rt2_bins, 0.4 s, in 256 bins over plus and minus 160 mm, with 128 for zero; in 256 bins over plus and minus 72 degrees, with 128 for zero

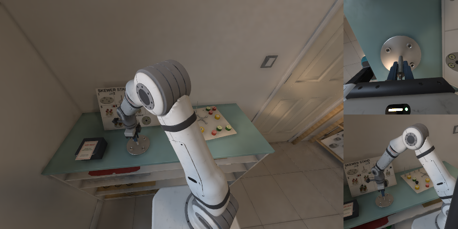R 438 326 75, 0 0 -100, 99 -14 0, 15. Base. Camera 6 142 671, 72 -6 -69, -9 -100 0

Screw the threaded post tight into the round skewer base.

0 129 128 128 129 128 46 231 128 128 128
